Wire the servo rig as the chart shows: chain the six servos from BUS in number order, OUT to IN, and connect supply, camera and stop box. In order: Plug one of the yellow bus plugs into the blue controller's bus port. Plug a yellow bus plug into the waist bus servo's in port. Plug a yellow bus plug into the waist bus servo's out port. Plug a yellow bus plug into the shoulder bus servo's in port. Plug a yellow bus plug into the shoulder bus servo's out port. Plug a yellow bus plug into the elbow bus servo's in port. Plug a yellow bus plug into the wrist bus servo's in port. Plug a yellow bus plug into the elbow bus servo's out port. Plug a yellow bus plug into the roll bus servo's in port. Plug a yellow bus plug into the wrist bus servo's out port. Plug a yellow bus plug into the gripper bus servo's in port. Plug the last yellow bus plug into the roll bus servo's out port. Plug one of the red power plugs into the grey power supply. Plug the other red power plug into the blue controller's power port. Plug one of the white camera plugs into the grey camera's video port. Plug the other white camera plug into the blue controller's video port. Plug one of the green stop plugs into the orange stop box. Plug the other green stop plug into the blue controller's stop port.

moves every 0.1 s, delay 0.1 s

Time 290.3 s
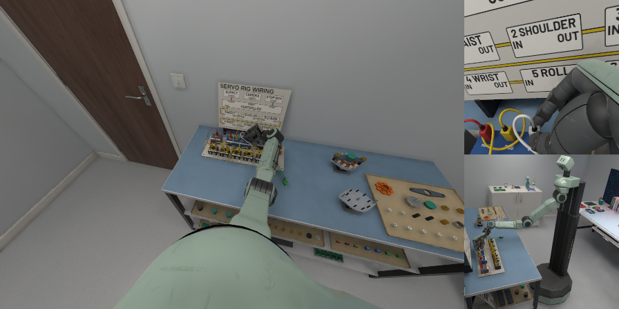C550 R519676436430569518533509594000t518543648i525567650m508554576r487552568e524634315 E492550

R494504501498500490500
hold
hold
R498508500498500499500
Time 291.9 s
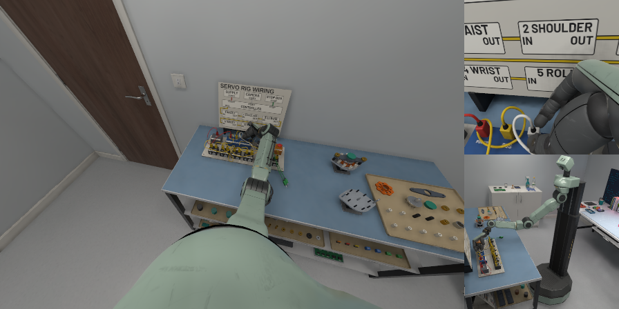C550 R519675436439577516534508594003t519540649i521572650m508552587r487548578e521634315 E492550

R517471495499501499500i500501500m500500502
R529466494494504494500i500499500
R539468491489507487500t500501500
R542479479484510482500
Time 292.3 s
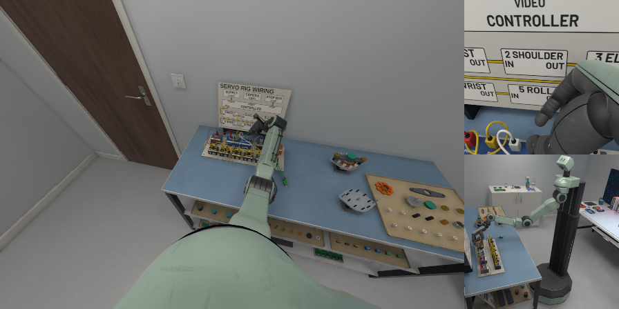C550 R530663434445582514539510592005t520538649i521574650m508552589r487549580e524632316 E492550

R541493464480513479500
R535498458479513477500
R529499457479513476500
R526501456478514476500
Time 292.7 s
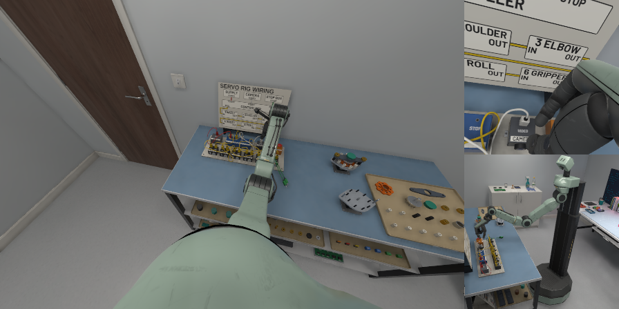C550 R548660418475597497560518578004t520540649i521574650m508552590r487549580e523631317 E492550

R525503455477514476500
R524504455477514476500
R521508452477514476500
R518513449477513476500
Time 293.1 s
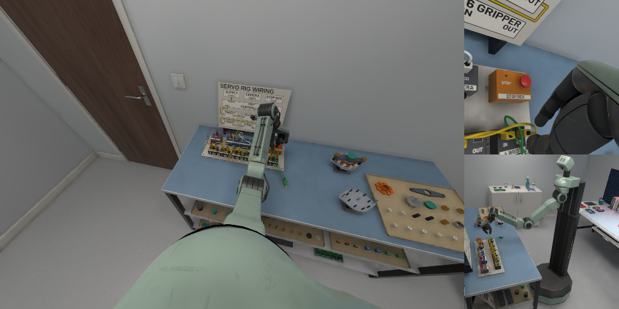C550 R561661396505595468582515556004t520540649i521574650m508552590r487549580e517633317 E492550

R514520448479512477500
R512525449481511480500
R509527459485509485500
R506525473490506490500
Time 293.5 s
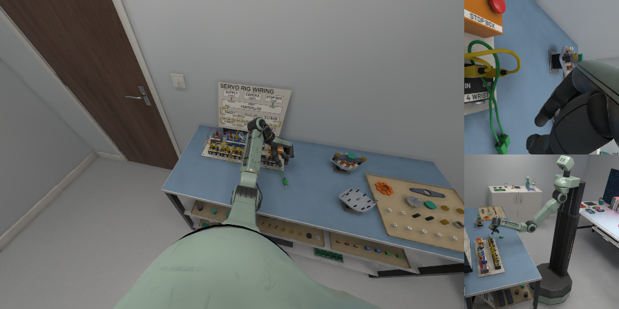C550 R568669373523577441593501538004t520540649i521574650m508552590r487549580e511641311 E492550

R503516486
R501506496498500498500
hold
R499500500
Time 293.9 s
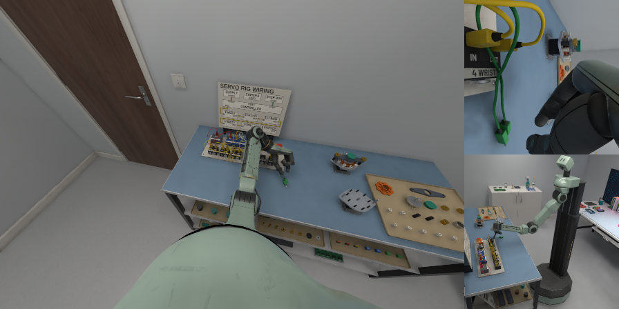C550 R569674368526572436594497535004t520540649i521574650m508552590r487549580e510644308 E492550

R500501499t500498500i500501500
R503506492500501500500t500496500i500504500
R506512484
R507517478501501500500
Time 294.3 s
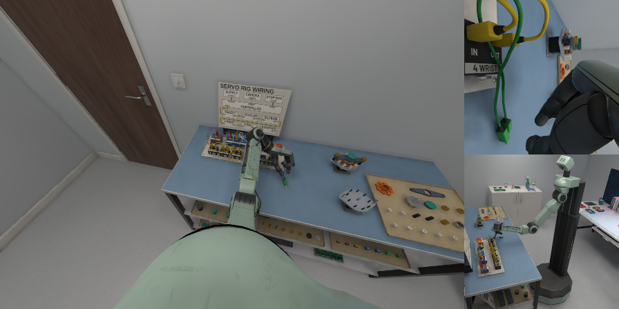C550 R570676365526572435594496534008t520537649i521576650m508552590r487549580e510645307 E492550

R507519476501501501500
R507520477501501501500
R507521480
R505521485500501500500
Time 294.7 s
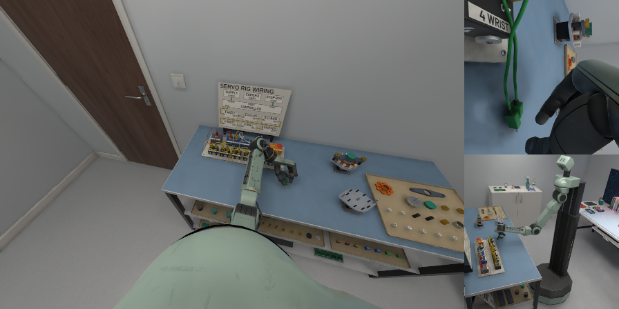C550 R573685355524573436595497533010t520536649i521577650m508552590r487549580e511652298 E492550

R503519492
R500511502
R497504511
R495500515
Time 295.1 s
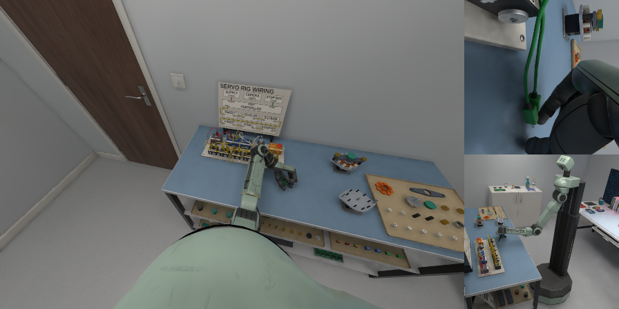C550 R574691354524573436595497532010t520536649i521577650m508552590r487549580e511654294 E492550

R495500515
R496500515
R497500514
R498500508
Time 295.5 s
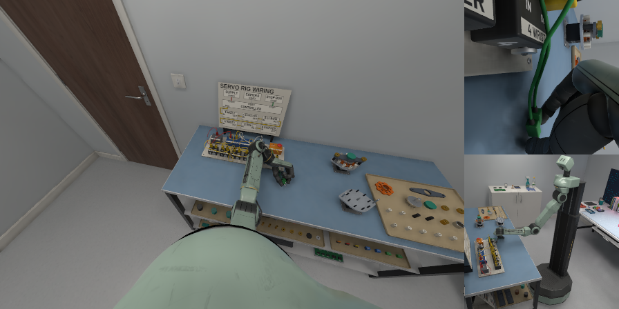C550 R572691360524573436595497532010t519536649i521577650m508552590r487549580e511650300 E492550

hold
hold
R500500500
Rt500499500
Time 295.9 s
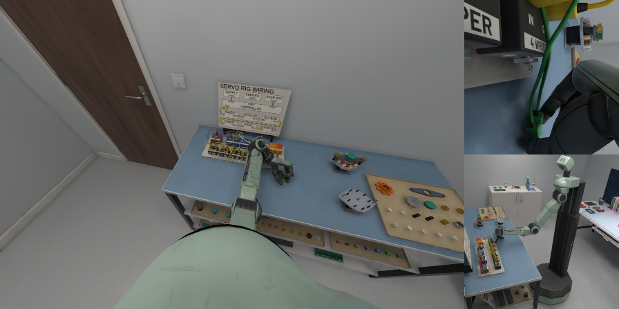C550 R572691362524573436595497532010t519536649i521577650m508552590r487549580e511649302 E492550

Rt500502500i500498500
Rt500505500i500494500
hold
Rt501504499i501495498
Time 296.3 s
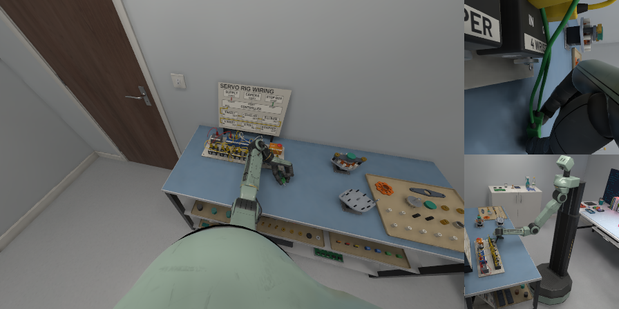C550 R572691362524573436595497532008t519537649i521576651m508552590r487549580e511649302 E492550

Rt502515495i503484494m500500497r500500497
Rt503526491i504475490m500499496r500500496
Rt503529489i504474489m500500496
Rt502518494i503484494m500500496r500500497
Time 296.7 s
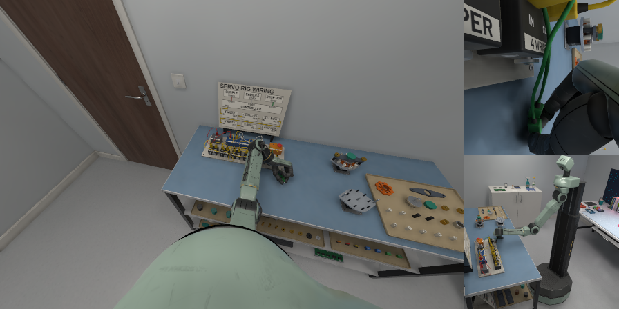C550 R572691362524573436595497532000t520543647i522568648m508552587r487549577e511649302 E492550

Rt502510497i502491497m500500496r500500497
Rt501507498i501493498m500500496r500500497
Rm500500496r500500497
Rt501509498i501491498m500500496r500501497
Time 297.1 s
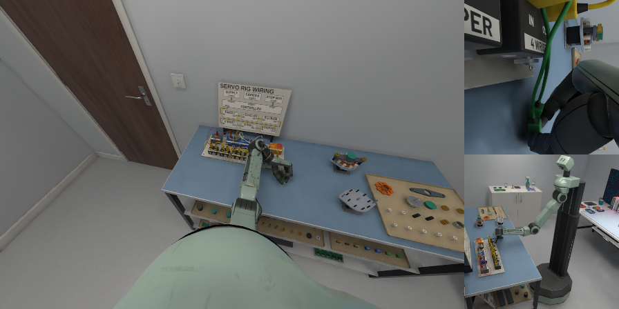C550 R572691362524573436595497532000t520543647i522569649m508552582r487549573e511649302 E492550

hold
Rt501510497m500500497r500501497
Rt501511497i501489497m500501497r500501497
Rt501509497i501491497m500501498r500501498
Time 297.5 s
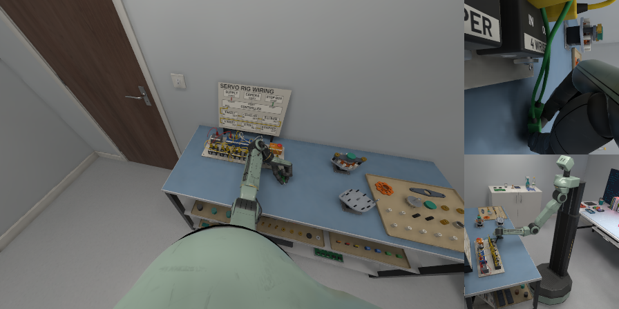C550 R572691362524573436595497532000t519543648i522569649m508552578r487550570e511649302 E492550

Rt501503499i501497499m500500501r500500501
Rt500499500i500501500r500499502
hold
Rt500499500i500501500
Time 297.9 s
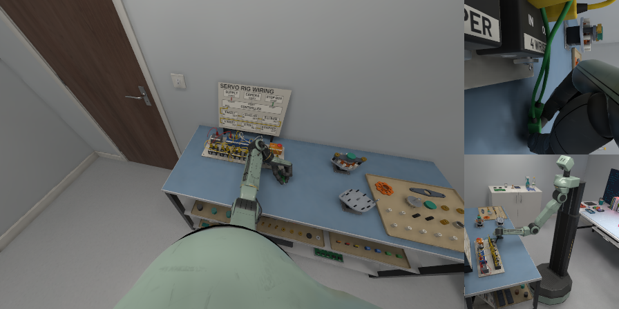C550 R572691362524573436595497532001t519542648i522570650m508553578r487550570e511649302 E492550

Rt500499500i500501500
Rt500497500i499503500
Rt500496500i499504500
Rt500497500m500499501r500500501
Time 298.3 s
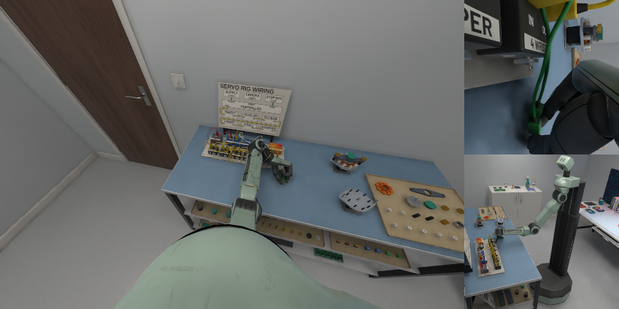C550 R572691362524573436595497532004t519540648i521572650m508553578r487550570e511649302 E492550

Ri500503500m500498504r500499505
R500499500t501498500m500497505r500499507
R499492501i500502501m500500507r500499507
R499482503t500498501i499501500m500501506
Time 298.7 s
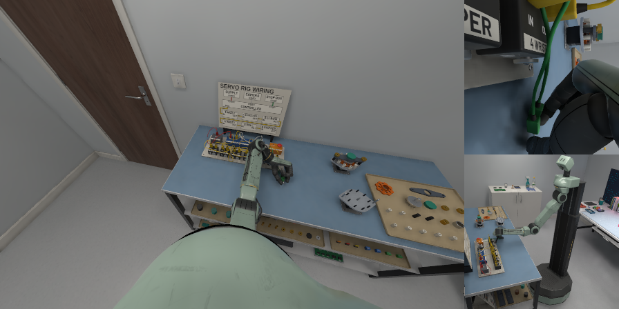C550 R572691362524573436595497532007t520537648i521576650m508550582r487549576e511649302 E492550

R497474507r500500502
R495469511r500500501
R495471513i500501500m500501502r500500501
R496476512
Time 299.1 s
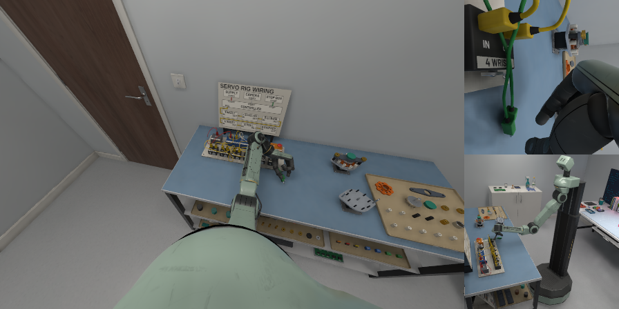C550 R570679365524573436595497532010t519535649i521577650m508551587r487548579e511647305 E492550

R498486508m500501502
hold
hold
hold
hold
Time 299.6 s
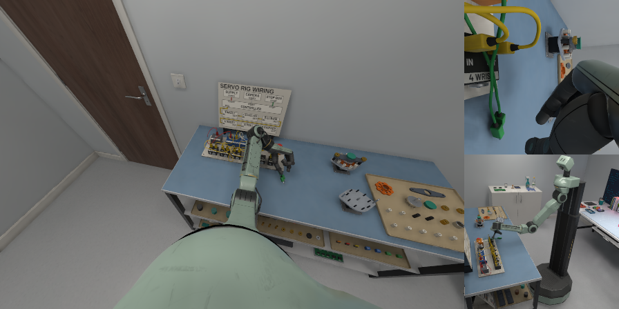C550 R569674368524573436595497532011t519535649i521578650m508552589r487548579e511643309 E492550

R502509491503502501500t500502500i500498500
R505518482507504502500t500506499i500496499m500500499
R506523478509505503500t500502500i500499500m499500500
R506524479509505503500t500503499i500498499
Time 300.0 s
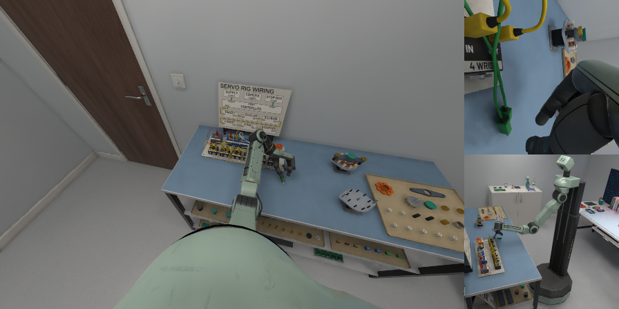C550 R570679364521577439596497529008t520537649i521576650m508553589r487548579e511647304 E492550

R504524484506503502500t500498500i500500501m500500501
R501521493
R499512503
R497504511
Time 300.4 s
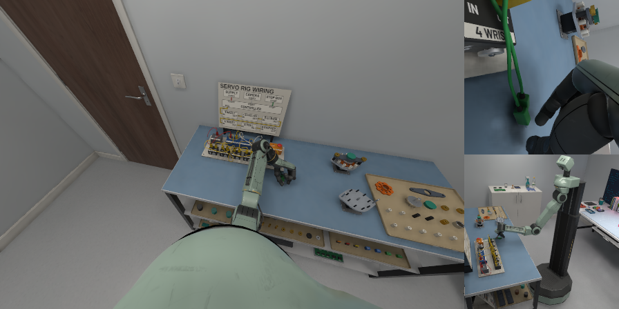C550 R572690358516582445597498524007t519537648i521575650m508552590r487548579e512652296 E492550

R495501515
R495500515
R495500514
R496500513
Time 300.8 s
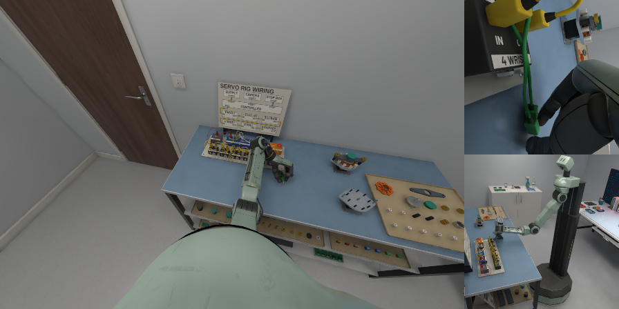C550 R570690364516582445597497524008t519537648i521575651m508552590r487548579e512649301 E492550

R497500508
hold
hold
hold
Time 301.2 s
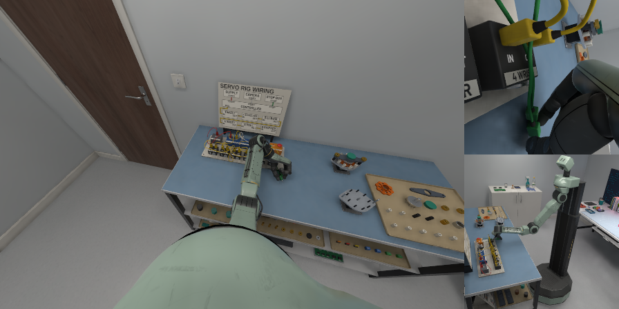C550 R569690367516582445597497524008t519537648i521575651m508552590r487548579e511647304 E492550

Rt500503500i500495499
Rt500504501i501494500
Rt500504500i501494500
Rt500505500i501495500
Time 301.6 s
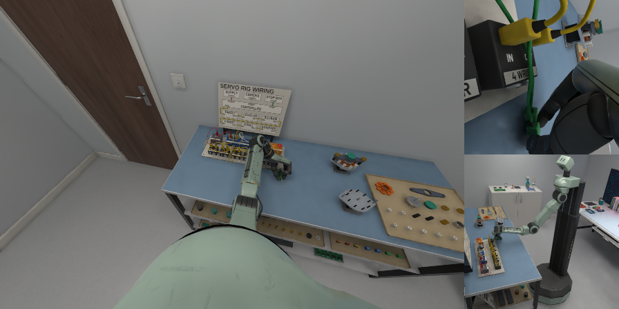C550 R569690367516582446597497524003t519540649i521571650m508552590r487548579e511647304 E492550

Rt500506500i501494500
Rt501506498i501493498m500500499
Rt502517494i503482493m500500496r500501497
Rt503527488i505472486r500500496
